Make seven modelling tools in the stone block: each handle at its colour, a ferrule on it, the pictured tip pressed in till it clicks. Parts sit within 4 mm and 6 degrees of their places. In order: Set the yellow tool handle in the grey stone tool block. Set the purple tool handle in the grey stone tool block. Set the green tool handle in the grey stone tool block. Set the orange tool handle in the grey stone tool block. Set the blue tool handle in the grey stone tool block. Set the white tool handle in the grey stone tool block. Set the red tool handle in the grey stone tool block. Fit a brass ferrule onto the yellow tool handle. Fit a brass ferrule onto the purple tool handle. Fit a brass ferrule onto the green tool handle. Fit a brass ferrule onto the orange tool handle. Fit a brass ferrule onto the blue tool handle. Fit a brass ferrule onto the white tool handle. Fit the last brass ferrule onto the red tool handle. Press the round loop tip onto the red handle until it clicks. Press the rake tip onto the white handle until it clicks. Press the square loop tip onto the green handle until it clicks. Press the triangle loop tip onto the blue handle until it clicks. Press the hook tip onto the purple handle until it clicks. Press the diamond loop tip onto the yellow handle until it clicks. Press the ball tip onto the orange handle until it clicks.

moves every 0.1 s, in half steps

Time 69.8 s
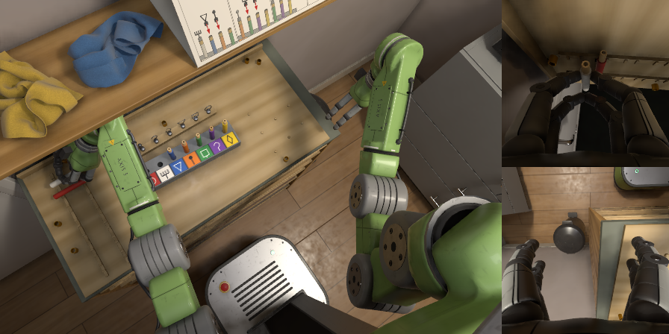C574 R589703348500600500417500444126t518426647i518574647m482574647r482426647e580661274 L400704295442577473552510415008t519512647i518488647m482494646r482505645e468663245

L582488446535508497500
L590488448538506488500
L593484458542506476500
L585478474541504466500
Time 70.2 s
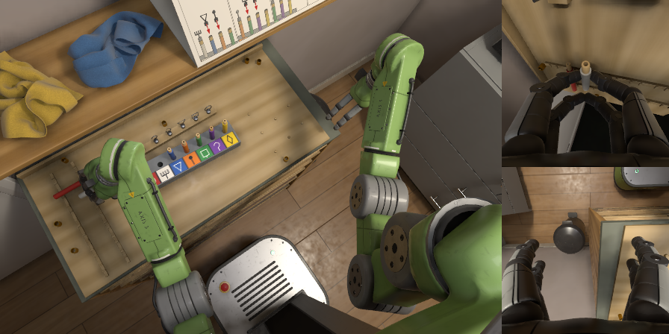C574 R589703348500600500417499444126t518426647i518574647m482574647r482426647e580661275 L419702286450587501550529419008t519512647i518488647m482494646r482505645e480674223

L572474489538502458500
L559470499533500454500
L555468506530500451500
L552468509528500448500
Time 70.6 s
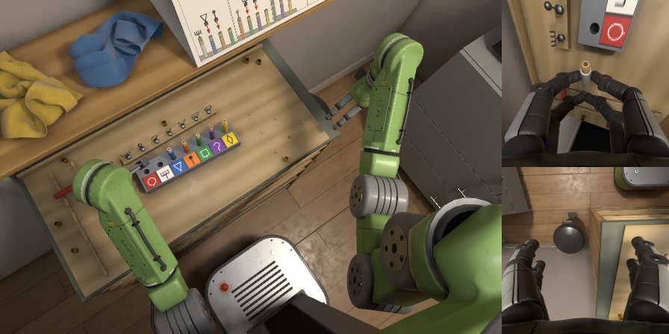C574 R588703348500600500417500444126t518426647i518574647m482574647r482426647e579661275 L433696288480595523559530426008t519512647i518488647m482494646r482505645e481671214

L549472512528500448500
L545476516526500448500
L545482517526502448500
L541490523526502448500
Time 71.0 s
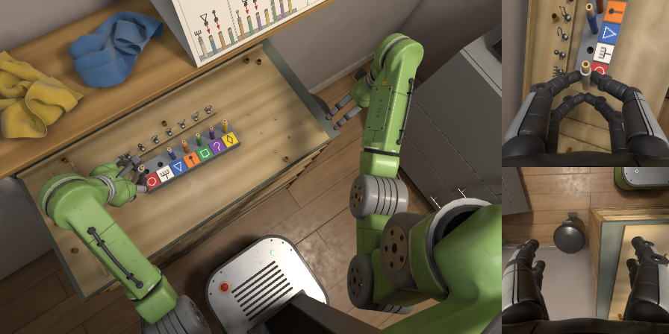C574 R589703348500600500417500444126t518426647i518574647m482574647r482426647e579661275 L444691292515590541568520430008t519512647i518488647m482494646r482505645e478666211

L538500526525502447500
L533508533520504448500
L527512537516506453500e473508516
L515512535510504463500e472506520
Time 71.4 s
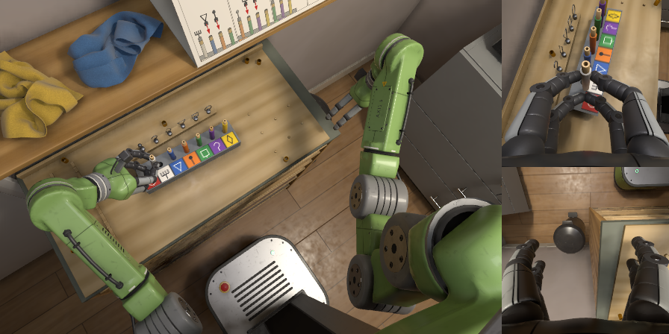C574 R589703348500600500417500444126t518426647i518574647m482574647r482426647e579661275 L451693299545574550571505429008t519512647i518488647m482494646r482505645e474666212

L505510527506504477500e475500523
L501504515502502488500e484496516
Le494500506
hold
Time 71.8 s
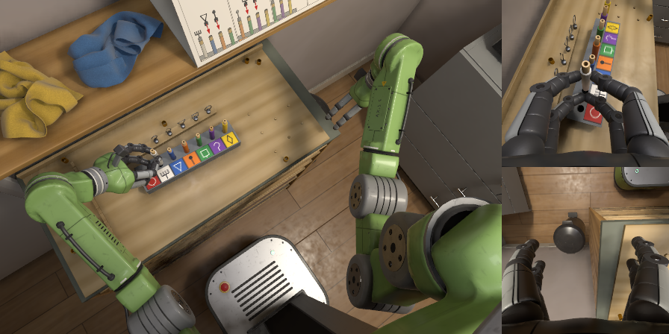C574 R588703348500600500417500444126t518426647i518574647m482574647r482426647e579661275 L451694303551570550570500429008t519512647i518488647m482494646r482505645e471666216

hold
L498500495504500501500
L496504494506500502500
L498508495
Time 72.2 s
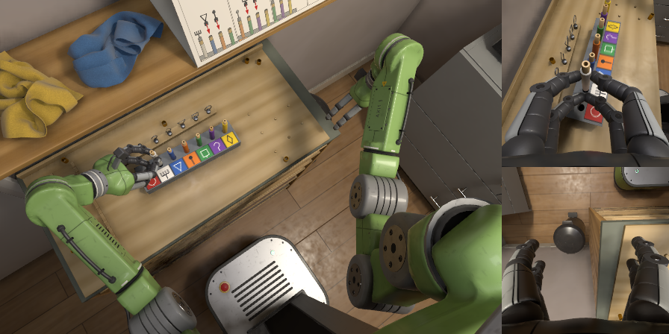C574 R589703348500600500417500444126t518426647i518574647m482574647r482426647e579661275 L451694302551569552570502429008t519512647i518488647m482494646r482505645e471667215

L501510496
L501510498
L501512498
L501516498
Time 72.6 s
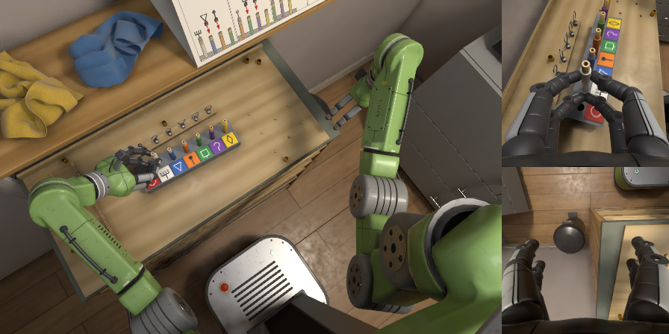C574 R589703348500600500417500444126t518426647i518574647m482574647r482426647e579661275 L451697302551569552570502429008t519512647i518488647m482494646r482505645e471668214

L501520498
L501524498
L501522498
L501516498
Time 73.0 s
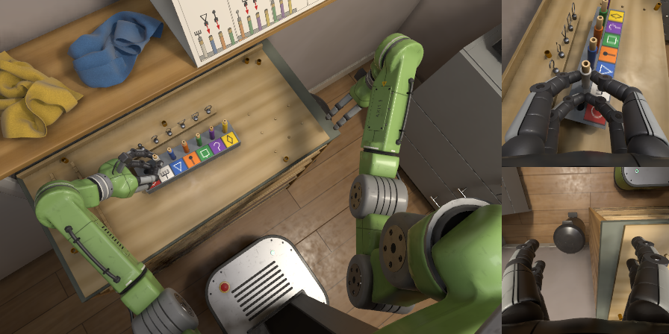C574 R588703348500600500417500444126t518426647i518574647m482574647r482426647e579661275 L451702302551569552570502429008t519512647i518488647m482494646r482505645e472670214

L501510498
hold
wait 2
Lt500495498i500508497m500506498r500494498
Lt500499500i500501500m500501500r500499500
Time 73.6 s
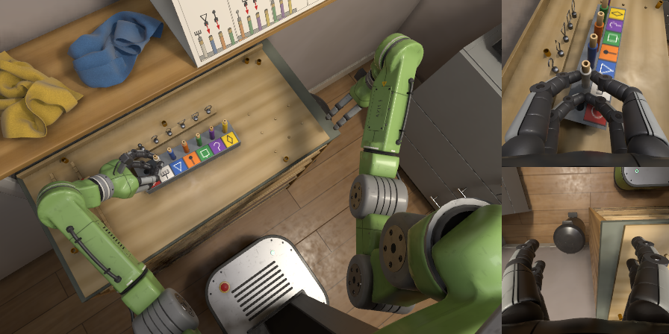C574 R589703348500600500417500444126t518426647i518574647m482574647r482426647e579661275 L451703302551569552570502429009t519513647i518488647m482493646r482505646e472670214

Lt500501500i500499500m500499500r500501500
Lt500502500i500498500m500498500r500502500
Lt500502499i500498499m500498499r500502499
Lt500503500i500498500m500497500r500503500
Lt500504500i500497500m500493500r500508500
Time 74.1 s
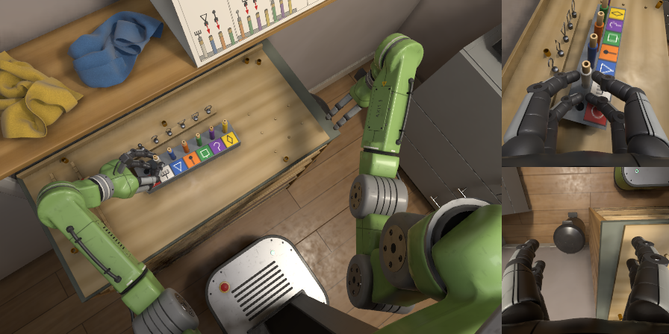C574 R589703348500600500417500444126t518426647i518574647m482574647r482426647e579661275 L451703302551569552570502429016t519516647i518485647m482490646r482509646e472670214

Lt500501500i500498500r500508501
Lm500495501
Lr500504501
L494494492499500502500
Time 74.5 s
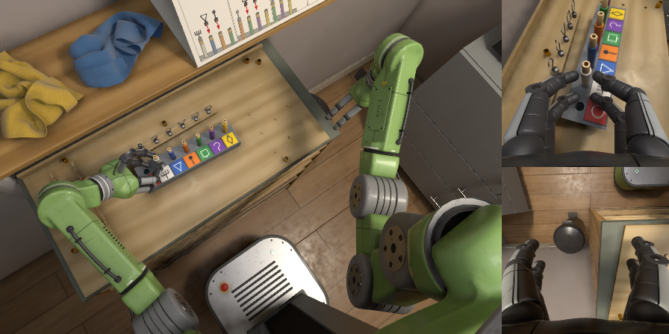C574 R589703348500600500417500444126t518426647i518574647m482574647r482426647e579661275 L451703302551569552570502429018t519517647i518483647m482484647r482516647e472670214

L485488482499500504500m500499500
L472486469494500511500
L463492460488500523500
L458498456483500537500
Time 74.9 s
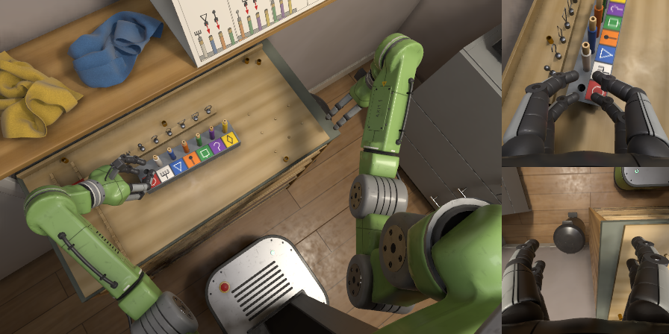C574 R588703348500600500417500444126t518426647i518574647m482574647r482426647e579661275 L444701295541577548570507429018t519517647i518483647m482483647r482517647e472669212

L460504457478500545500
L461508459475500548500
L461510465474498550500
L461514472472500550500
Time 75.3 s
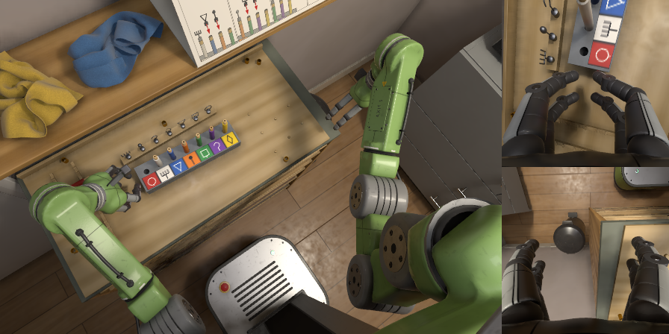C574 R589703348500600500417500444126t518426647i518574647m482574647r482426647e580661275 L435703287511594533566518427018t519517647i518483647m482483647r482517647e475669211

L462516474470500549500
L460516480469500547500
L459516484469500547500
L456512491467500546500
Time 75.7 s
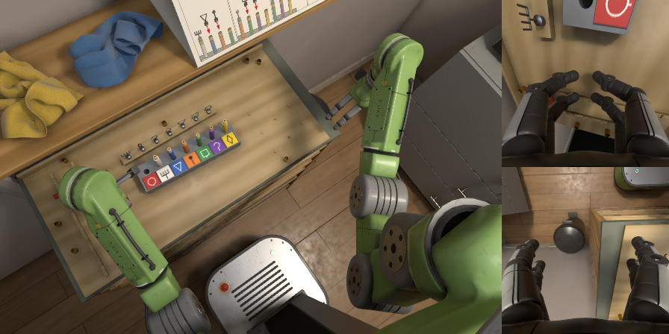C574 R588703348500600500417500444126t518426647i518574647m482574647r482426647e579661275 L425707283479597512559522422018t519517647i518483647m482483647r482517647e478672214

L453510496464500545500
L443504506460498541500
L433498515458496536500
L428490526455496531500
